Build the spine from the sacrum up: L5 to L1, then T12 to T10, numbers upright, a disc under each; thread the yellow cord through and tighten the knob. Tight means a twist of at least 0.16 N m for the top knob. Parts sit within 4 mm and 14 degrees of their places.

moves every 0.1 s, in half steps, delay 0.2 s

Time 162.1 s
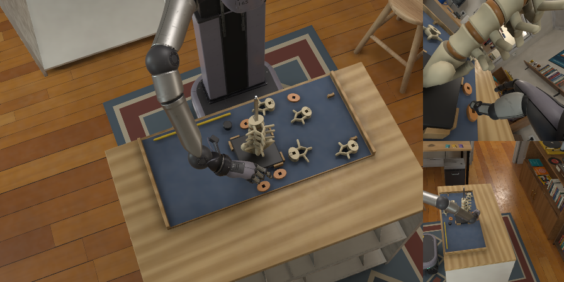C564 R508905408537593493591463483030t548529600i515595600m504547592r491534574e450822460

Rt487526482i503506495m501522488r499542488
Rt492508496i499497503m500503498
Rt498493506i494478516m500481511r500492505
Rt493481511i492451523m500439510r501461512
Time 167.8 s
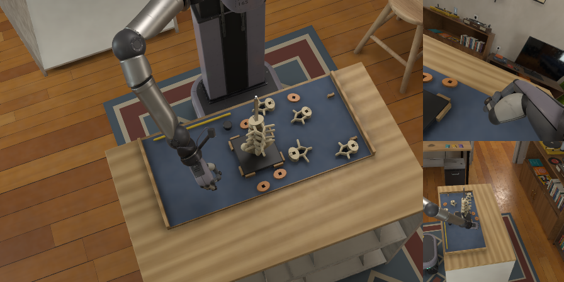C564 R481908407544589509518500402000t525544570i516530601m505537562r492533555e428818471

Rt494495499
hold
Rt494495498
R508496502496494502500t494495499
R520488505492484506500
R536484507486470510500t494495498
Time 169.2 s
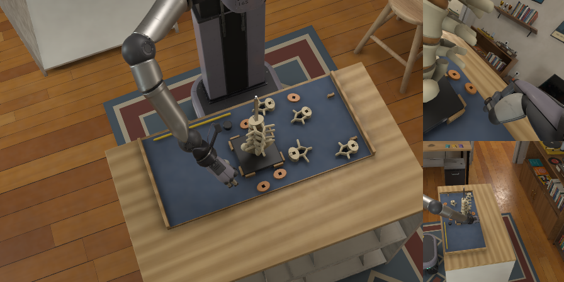C564 R495907409531595503563482424000t525544570i516530601m505537562r492533555e435818467

R554496500466438495500t494495498
R546496499472448493500t494495499
R538504501476456493500
R528510503484468493500t494495498
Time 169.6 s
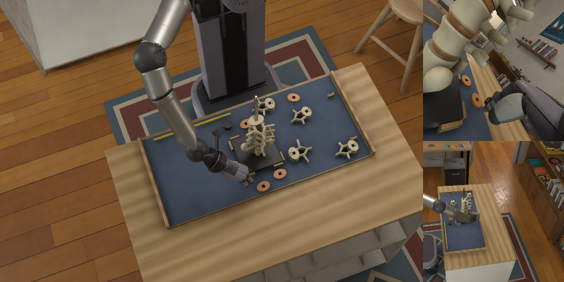C564 R504907408532595496586469458000t525544570i516530601m505537562r492533555e442823463

R518514503488480496500t494495499
R510510502494488498500
Rt494495498
Rt494495499
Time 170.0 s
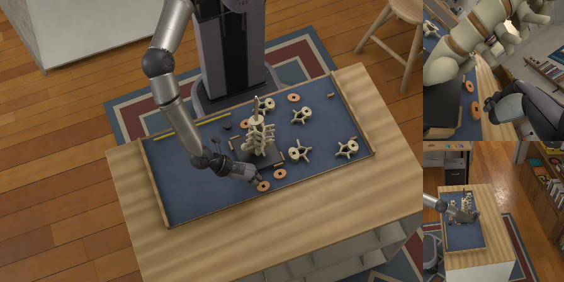C564 R509908408536593493591463480000t525544570i516530601m505537562r492533555e446827461

hold
Rt494495498
Rt494495499
R502502502
R506512500t494495498
R514526496t494495499
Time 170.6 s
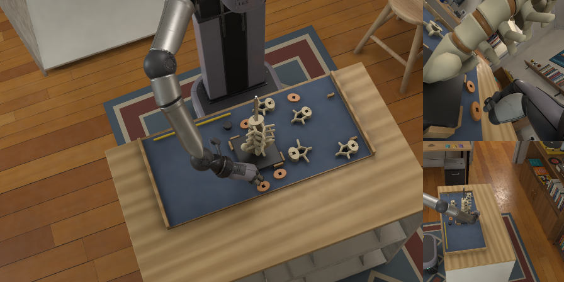C564 R509909408537593492591463483000t525544570i516530601m505537562r492533555e447828461

R520538493
R520544491t494495498
R518540493t494495499
R510534496
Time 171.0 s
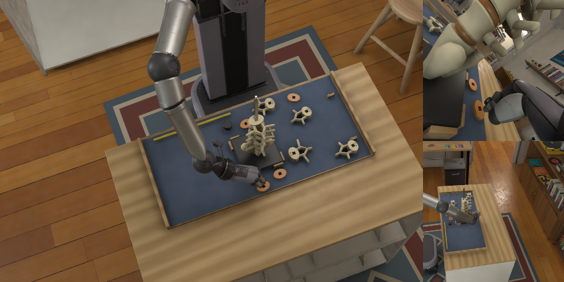C564 R511912407537593493591463483000t525544570i516530601m505537562r492533555e450831461

R506526498t494495498
R502518498t494495499
hold
R496510500500502500500t494495498i498508504
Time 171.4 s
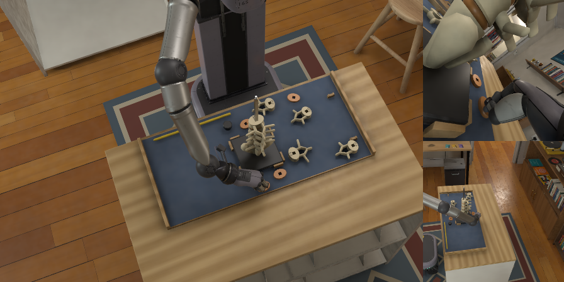C564 R513917406537593493591462483000t525544570i516530600m505537562r492533555e454836460

R488510500t494495499i498510504
R476510501i498511504
R460510501i498512505
R444510500i498513505
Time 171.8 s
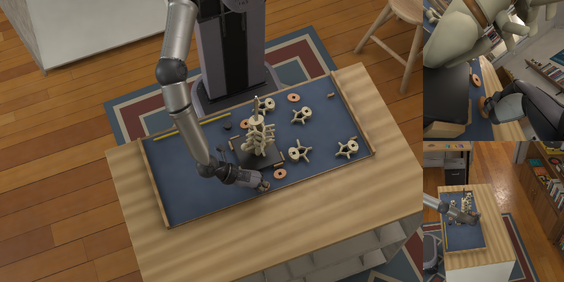C564 R513917406537592492591462482000t525545571i516530600m505537562r492533555e454837460

R436508500t493492497i498512505
R430506502t493492498i499507503
R426500502t493493497i499505502
R424502502
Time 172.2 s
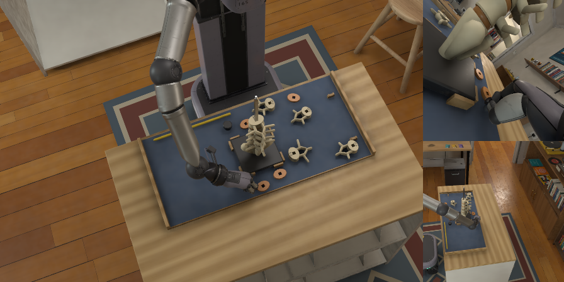C564 R504919406537593492591462482000t525544571i516532601m505537562r492533555e450837461

R432504502t493494498i499507503
R444504502t493494497
R464504503t493494498i499508504
R480502501t493494497
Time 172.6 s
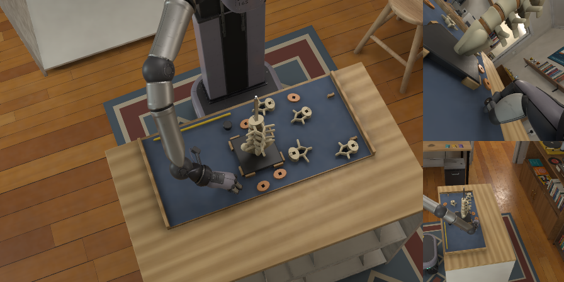C564 R492919406537593492591462482000t525544571i516529600m505537562r492533555e445837463

Rt493494498
Rt493494497i499507503
hold
Rt493494498
